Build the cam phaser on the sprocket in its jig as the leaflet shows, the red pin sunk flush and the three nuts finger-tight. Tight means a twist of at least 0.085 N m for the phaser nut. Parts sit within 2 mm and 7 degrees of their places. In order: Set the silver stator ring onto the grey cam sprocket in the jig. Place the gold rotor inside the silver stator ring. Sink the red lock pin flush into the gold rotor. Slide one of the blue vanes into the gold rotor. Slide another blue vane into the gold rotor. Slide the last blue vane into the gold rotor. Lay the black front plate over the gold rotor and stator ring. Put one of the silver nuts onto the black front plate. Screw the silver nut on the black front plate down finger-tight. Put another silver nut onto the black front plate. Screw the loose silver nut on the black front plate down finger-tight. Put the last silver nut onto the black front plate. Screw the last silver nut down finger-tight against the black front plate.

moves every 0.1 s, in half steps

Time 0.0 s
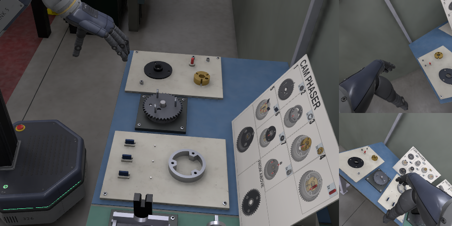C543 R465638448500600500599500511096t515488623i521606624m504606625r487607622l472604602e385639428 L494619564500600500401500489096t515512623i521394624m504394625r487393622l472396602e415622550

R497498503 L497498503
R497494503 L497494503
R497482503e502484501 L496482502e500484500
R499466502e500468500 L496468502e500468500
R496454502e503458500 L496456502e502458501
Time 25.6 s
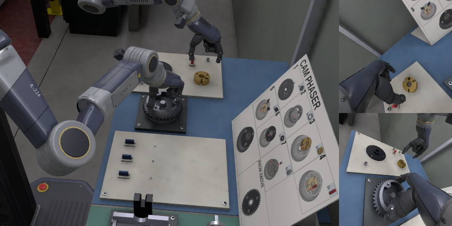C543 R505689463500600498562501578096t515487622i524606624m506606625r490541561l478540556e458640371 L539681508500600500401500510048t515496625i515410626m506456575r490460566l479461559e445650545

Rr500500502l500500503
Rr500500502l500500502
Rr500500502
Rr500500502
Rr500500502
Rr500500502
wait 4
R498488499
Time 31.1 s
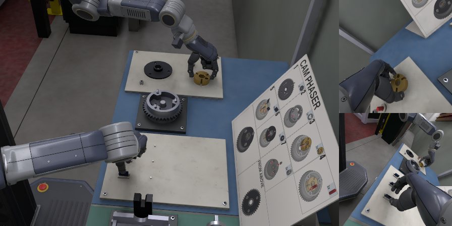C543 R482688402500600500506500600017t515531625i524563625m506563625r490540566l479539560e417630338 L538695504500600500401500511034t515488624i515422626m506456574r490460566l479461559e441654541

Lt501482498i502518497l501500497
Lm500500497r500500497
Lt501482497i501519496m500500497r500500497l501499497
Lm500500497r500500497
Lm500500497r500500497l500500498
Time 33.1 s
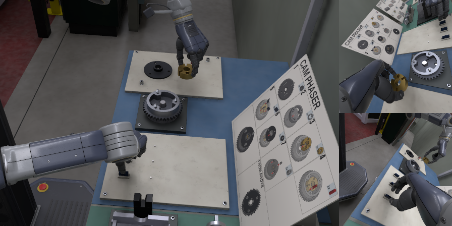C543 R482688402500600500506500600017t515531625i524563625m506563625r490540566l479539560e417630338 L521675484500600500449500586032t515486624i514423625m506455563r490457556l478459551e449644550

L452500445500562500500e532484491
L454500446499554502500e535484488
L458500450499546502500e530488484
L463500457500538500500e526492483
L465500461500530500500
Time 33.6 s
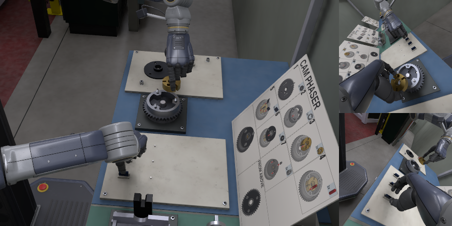C543 R482688402500600500506500600017t515531625i524563625m506563625r490540566l479539560e417630338 L510675469500600500497500600032t515486624i514423625m506455563r490457556l478459551e457641546

L471506466500520500500
L476512473500510500500
L483518485t500482498i503519497
L491522495
L497520500
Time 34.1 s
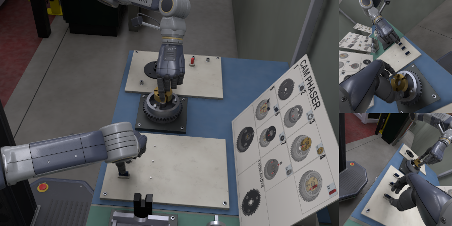C543 R482688402500600500506500600017t515531625i524563625m506563625r490540566l479539560e417630338 L505680463500600500506500600032t515486625i515423626m506455563r490457556l478459551e458643543

L499514502
L499506502
hold
hold
L499498502499498502500
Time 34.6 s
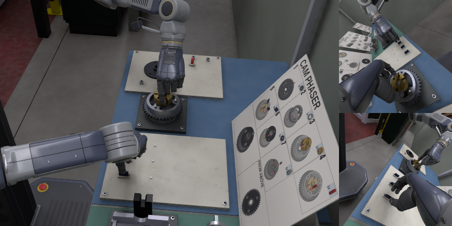C543 R482688402500600500506500600017t515531625i524563625m506563625r490540566l479539560e417630338 L505682463500600500506500600032t514487625i516423626m506455563r490457556l478459551e457644543

L500498500499494504500
L500500500
Lt502481497i501518496
L497502500
L497502500
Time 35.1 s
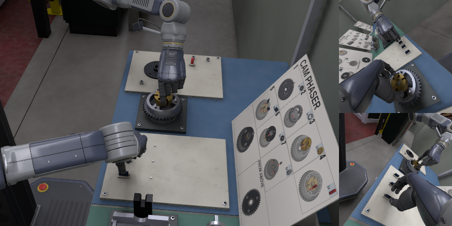C543 R482688402500600500506500600017t515531625i524563625m506563625r490540566l479539560e417630338 L506683463498600500504501600032t515487625i515424625m506455563r490457556l478459551e457644542

L499504502
L499504502
hold
hold
L496498502
hold
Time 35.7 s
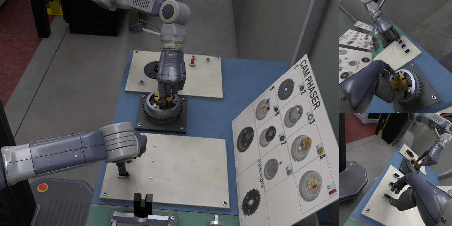C543 R482688402500600500506500600017t515531625i524563625m506563625r490540566l479539560e417630338 L506684463498600499504501600032t515487625i515424625m506455563r490457556l478459551e457645542

L499498502
L499504502
L499510502
L497512500
L497510500
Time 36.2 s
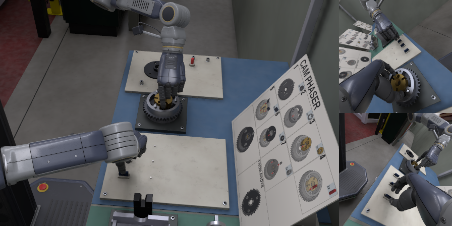C543 R482688402500600500506500600017t515531625i524563625m506563625r490540566l479539560e417630338 L506686463498600499503501600032t515487625i515424625m506455563r490457556l478459551e456645542

L499508502
L499506502
hold
L499500502
hold
hold
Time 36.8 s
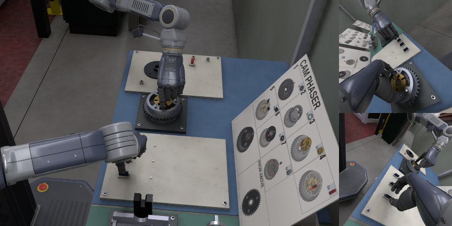C543 R482688402500600500506500600017t515531625i524563625m506563625r490540566l479539560e417630338 L506688463498600500504501600032t516487625i515424625m506455563r490457556l478459551e455646541

L499500502500504500500
L499500502500506500500
L499498502500504500500
Le506494502
hold
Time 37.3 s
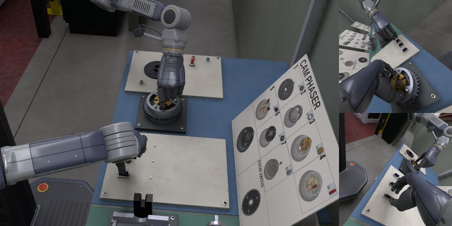C543 R482688402500600500506500600017t515531625i524563625m506563625r490540566l479539560e417630338 L506688463498600500507500600032t516487625i515424625m506455563r490457556l478459551e457645541

hold
L497500500t500486498i502513498
Lt500495500i501505500
L499500502t500501500i500499500
Lt500502500i499498500
Lt500503500i499497500
Lt500504500i500496500
Lt500505500
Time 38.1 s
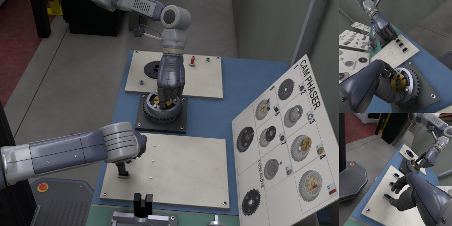C543 R482688402500600500506500600017t515531625i524563625m506563625r490540566l479539560e417630338 L506688463498600500507500600034t516488625i515422625m506455563r490457556l478459551e457645542

Lt500506500i500495500
Lt500507500i500494500
Li499493500
Lt500508500
Lt500509500i499492500
Lt500510499i499491499
Lt500511499i499490499
Lt500512499
Li499489500
L499498502t500513500i499488500
L499482502t500514500i499487500
L499464502t500518499i499483499m500500502r500501501l500501501
L497452500t500521498i500479498m500501506r500501502l500501504
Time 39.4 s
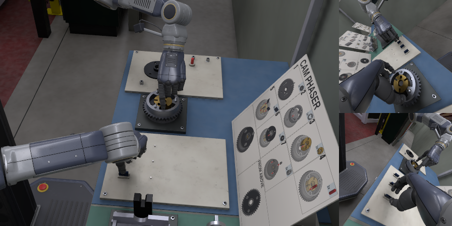C543 R482688402500600500506500600017t515531625i524563625m506563625r490540566l479539560e417630338 L506683463498600500507500600054t516501624i514409625m506455564r490458556l478459552e458644542

L496454502t499505499i501493499m500502507r500502506l500501503
L499460502t499493501i501504501m500501507r500501504l501501506
L497470500t499489501i500509502m500500506r500503504
L497484500i500507501r500502503l501501504
Lt500496500r500501503l500500502
